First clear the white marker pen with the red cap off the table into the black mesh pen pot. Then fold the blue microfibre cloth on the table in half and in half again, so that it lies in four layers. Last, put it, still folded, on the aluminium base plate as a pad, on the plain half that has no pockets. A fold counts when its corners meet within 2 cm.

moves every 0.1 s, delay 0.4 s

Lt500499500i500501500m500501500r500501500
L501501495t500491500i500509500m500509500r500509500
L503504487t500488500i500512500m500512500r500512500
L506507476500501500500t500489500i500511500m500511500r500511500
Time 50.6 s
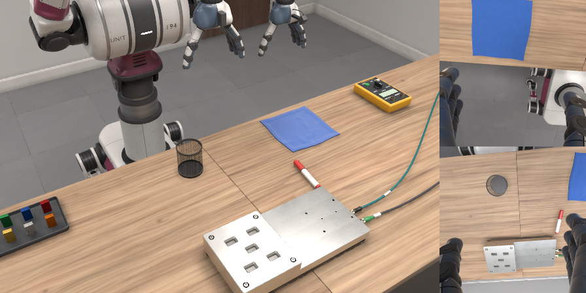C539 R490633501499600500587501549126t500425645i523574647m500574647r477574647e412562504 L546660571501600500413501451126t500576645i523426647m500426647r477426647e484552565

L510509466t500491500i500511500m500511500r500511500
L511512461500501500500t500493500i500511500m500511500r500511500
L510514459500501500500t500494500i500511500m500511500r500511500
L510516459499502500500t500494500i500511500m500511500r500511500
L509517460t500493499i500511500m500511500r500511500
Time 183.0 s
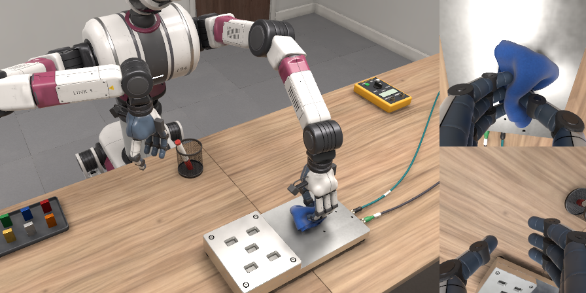C539 R448684461500600500543500590039t500471645i523528647m500528647r477527647e369626447 L556716443504600493451508587012t500516644i523491645m500486647r477490646e530628516

L497502504502500501500
L498501503502500501500
L499502502
hold
hold
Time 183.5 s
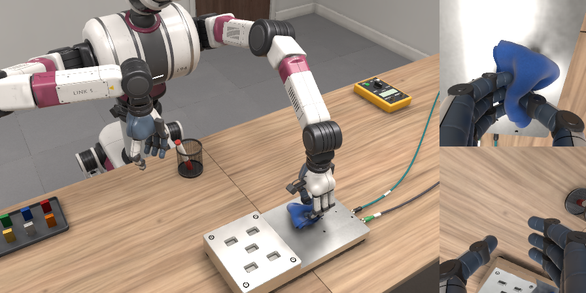C539 R448684461500600500543500590039t500471645i523528647m500528647r477527647e369626447 L555717445502600497451503587012t500516644i523491645m500486647r477490646e530628516

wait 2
Lt500490496i500501499m500507497r500503498
L501502499t500502499i500490501m500496499r500491500
L502502497t500517501i500479502m500483500r500479501
L503502496t500521501i500478502m500479500r500479501
L503502495t500522501i500477501m500480500r500477501
L502503496t500519500i500481499m500484499r500482499
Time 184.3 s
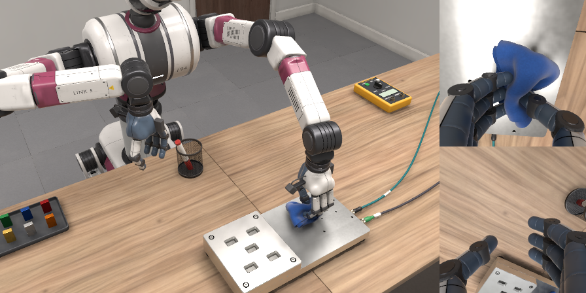C539 R448684461500600500543500590039t500471645i523528647m500528647r477527647e369626447 L555717446501600499451502587012t500516644i523491645m500486647r477490646e530628516

L502502496t500514500i500485499m500489499r500486499
L503501496t500510499r500490499
L503502496t500503500i500496500m500497500r500496500
L502502497t500490500i500506501m500505501r500506501
Lt500482498i500511500m500510500r500512500
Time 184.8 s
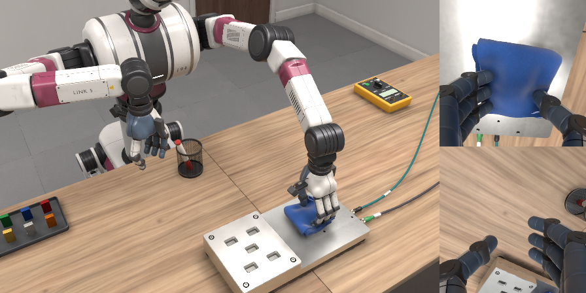C539 R448684461500600500543500590039t500471645i523528647m500528647r477527647e369626447 L556718444501600499451502587055t500536645i523465646m500464646r477465646e530632515

L501501499t500479498i500512500m500512500r500513500
Lt500484497i500510499m500509499r500510499
L501501500t500491499i500508500m500507500r500507500
Lt500496500i500506500m500505500r500506500
Lt500500501
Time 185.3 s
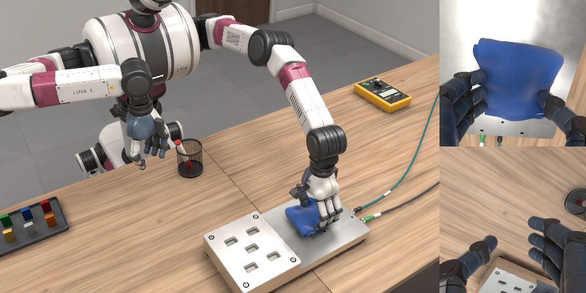C539 R448683461500600500543500590039t500471645i523528647m500528647r477527647e369626447 L556718443501600499450501587057t500537644i523462646m500462646r477462646e530635514

Li500503500m500503500
Lt500501501
Lt500507502i500496501m500496501r500495501
Lt500519503i500483502m500484502r500483502
Lt500529502i500475501m500475501r500475501
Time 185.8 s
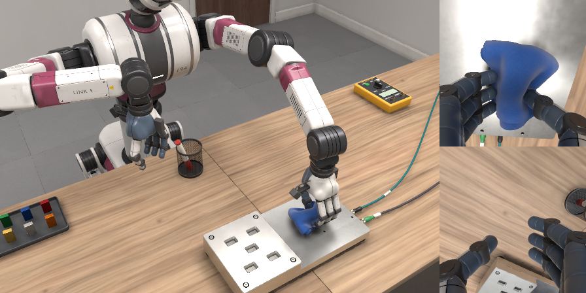C539 R448683461500600500543500590039t500471645i523528647m500528647r477527647e369626447 L557718443501600499451502587033t500523643i523473646m500473646r477474646e530635514

Lt500528500i500475500m500476500r500477500
Lt500525498i500480498m500480498r500483498
Lt500519497i500487498m500490498r500491499
Lt500514497i500497499m500498499r500498499
Li500502500m500502500r500501500
L500500500t500504499
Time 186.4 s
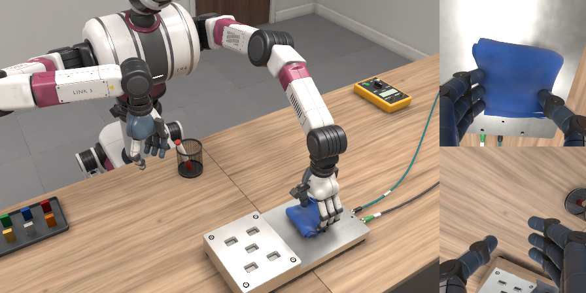C539 R448683461500600500543500590039t500471645i523528647m500528647r477527647e369626447 L557718443501600499451502587074t500545646i523454648m500453648r477453648e530635514

L500499500t500501500
L500497500t500498500i500502500m500501500
L500495500t500496501
L499491500t500494501
L498487501t500493502
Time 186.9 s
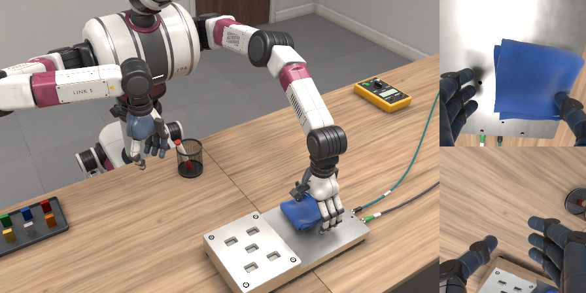C539 R448683461500600500543500590039t500471645i523528647m500528647r477527647e369626447 L557718443501600499451501587101t500563643i523444646m500445646r477446646e530635514

L498484503
L498482504t500496501
L498482504e503488506
L498484503
R500500500 L498490502
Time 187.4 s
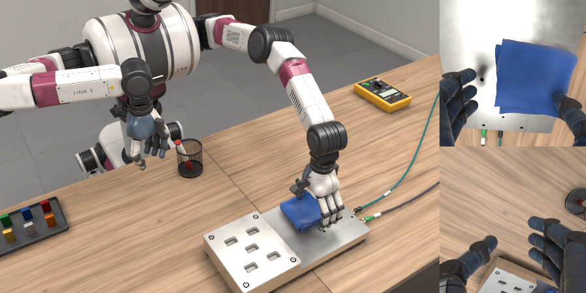C539 R448683461500600500543500590039t500471645i523528647m500528647r477527647e369626447 L556714443501600499451502587095t500559644i523446646m500446646r477447646e529632515

hold
hold
hold
hold
hold
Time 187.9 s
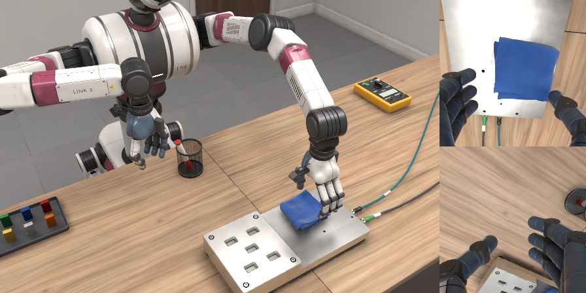C539 R448683461500600500543501590039t500471645i523528647m500528647r477527647e369626448 L555706445501600499451502587092t500556645i523447646m500446646r477447646e530625517

Lt500493500i500496500m500496500
Lt500485501i500497500m500497500
Li500491498m500490498
Lt500488501i500491498m500491498
Lt500489501m500492499
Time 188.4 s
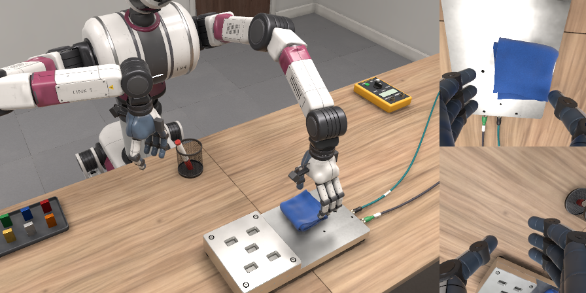C539 R448683461500600500543500590039t500471645i523528647m500528647r477527647e369626448 L555706445501600499451502587092t500555645i523447646m500446646r477447646e530625517

Lt500489501i500495500m500495500
Lt500489501i500497500m500496500
Lt500489500i500497500m500496499
Lt500489500i500497500m500496499
Lt500489499i500497500m500496499
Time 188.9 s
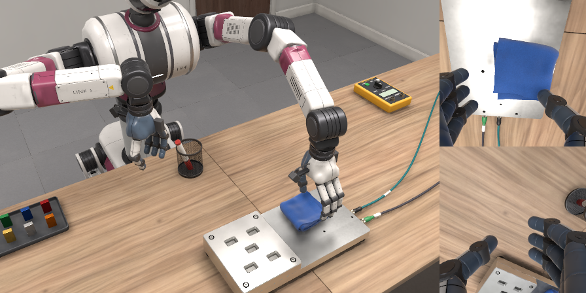C539 R448683461500600500543500590039t500471645i523528647m500528647r477527647e369626448 L555706445501600499451502587087t500540646i523437645m500436645r477447646e530625517

Lt500489499i500497500m500497500
Lt500489499i500497500m500497500
Lt500489499i500497500
L500500501500500502500t500491498i500497499m500497499
L501501503499500504500t500494499i500496499m500497499
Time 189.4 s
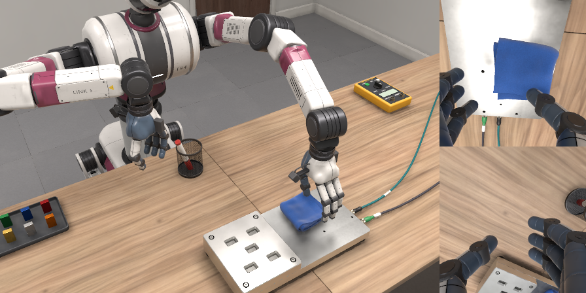C539 R448683461500600500543500590039t500471645i523528647m500528647r477527647e369626448 L555706445501600499451502587078t500525646i523432645m500430644r477447646e530625517

L501503505499500506500
L501503507498500507500m500498500
L501504508498500509500i500497500m500498500
L502504508497500511500m500498500
L502505509497501512500i500497499m500498499
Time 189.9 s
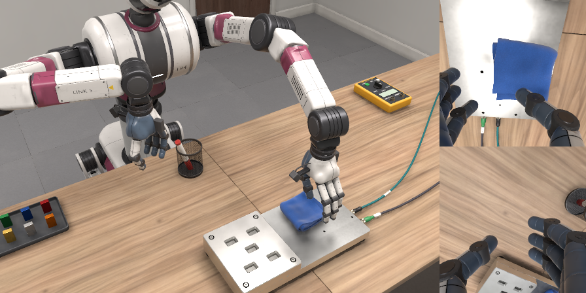C539 R448683461500600500543500590039t500471645i523528647m500528647r477527647e369626448 L555706445498600498451501587068t500512645i523428644m500426644r477447646e531626518

L502505510497500512500i500497499m500497499
L502505510498500512500i500496499
L502504509498500512500i500497499m500498500
L502505508497500511500i500497499m500498500
L501505508497500510500i500497499m500498500
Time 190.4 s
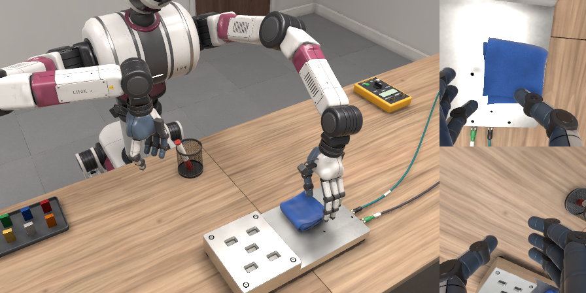C539 R448683461500600500543500590039t500471645i523528647m500528647r477527647e369626448 L556708449481598494451496587070t500511645i523423644m500423643r477447646e539627523

L501503507498500508500m500497499
L501502504499500506500i500497499m500497499
L501502502i500497499m500497498
L500501501t500499499m500497499
L500500501500500501500i500497499m500497499
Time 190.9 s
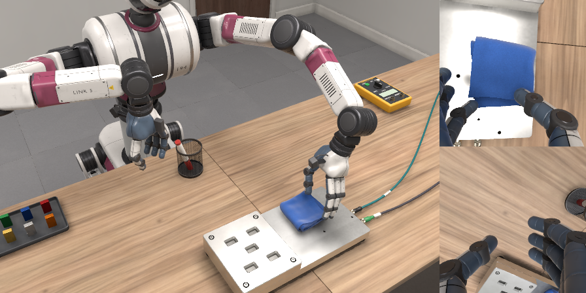C539 R448683461500600500543500590039t500471645i523528647m500528647r477527647e369626448 L556711454462592490453490588074t500511645i523418642m500419642r477447646e547632528

L500500500i500497498
Li500497498m500497499
Lt500499500i500498499m500497499
L500502500
L500505501m500499499
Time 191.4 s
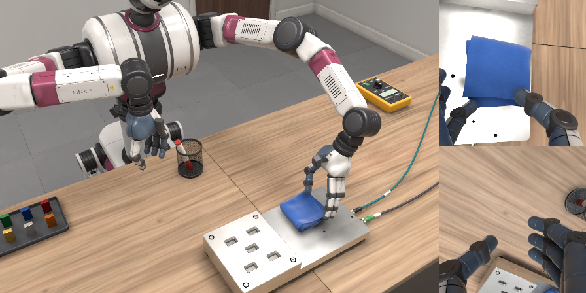C539 R448683461500600500543500590039t500471645i523528647m500528647r477527647e369626448 L556711455457590489454488588078t500510644i523414640m500414641r477447646e549634529

L500506501
L500506500t500500499
L499505500
L499504500t500499499
L500504500
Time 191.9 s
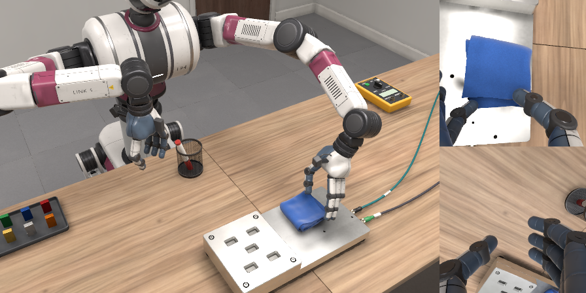C539 R448683461500600500543500590039t500471645i523528647m500528647r477527647e369626448 L556712455456589489454488588081t500509644i523410639m500411639r477447646e549635529

L500504500
hold
hold
hold
hold
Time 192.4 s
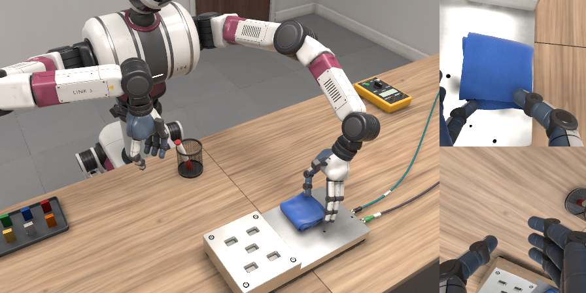C539 R448683461500600500543500590039t500471645i523528647m500528647r477527647e369626448 L556715455456589489454488588080t500508643i523410639m500411639r477447646e549636529

L500501500
L500502500
hold
hold
L500501500
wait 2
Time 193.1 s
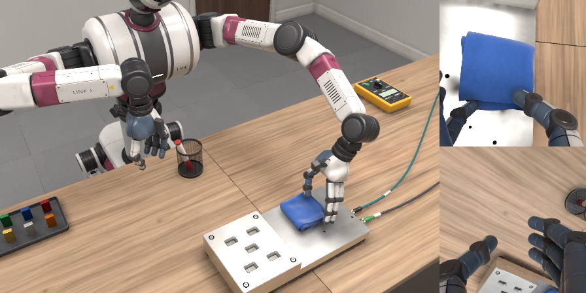C539 R448683461500600500543500590039t500471645i523528647m500528647r477527647e369626448 L556716455456589489454488588080t500508643i523410639m500411639r477447646e549637529

Lt500507500
hold
Lt500508500
Lt500506500
hold
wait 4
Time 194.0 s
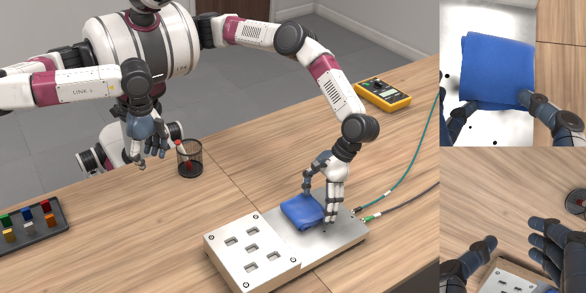C539 R448683461500600500543500590039t500471645i523528647m500528647r477527647e369626448 L556716455457589489454488588086t500515643i523410639m500411639r477447646e549637529

L499502500498500498500
L499504501496500496500
L499503501496500496500
L500503500496500496500
L501502499
L502501498
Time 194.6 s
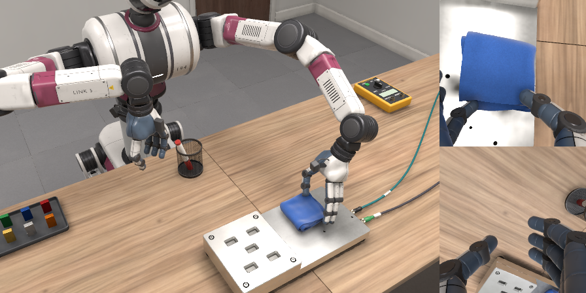C539 R448684461500600500543500590039t500471645i523528647m500528647r477527647e369626448 L556716455458590487453491588089t500517643i523410639m500411639r477447646e549636529

L502500497
L502501496
L502501495
L502501495
L502501496
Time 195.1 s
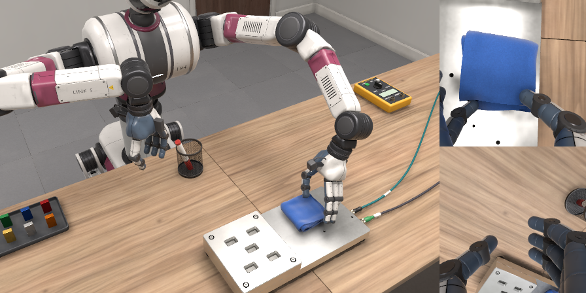C539 R448683461500600500543500590039t500471645i523528647m500528647r477527647e369626448 L556717455463591483453497588089t500517643i523411639m500411639r477447646e550632532

L502501497
hold
hold
hold
L501500498
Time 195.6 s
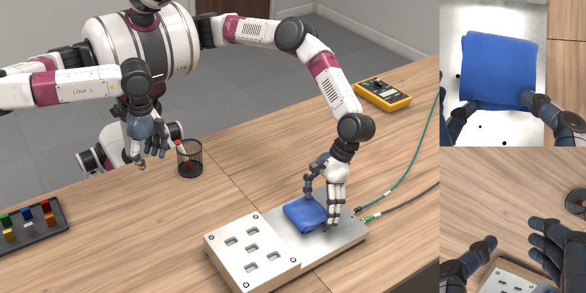C539 R448683461500600500543500590039t500471645i523528647m500528647r477527647e369626448 L557717452463591483453497588089t500517643i523411639m500411639r477447646e549634530

L502500496
L502501496
L502501496
L502500495
L502501495
L502501496
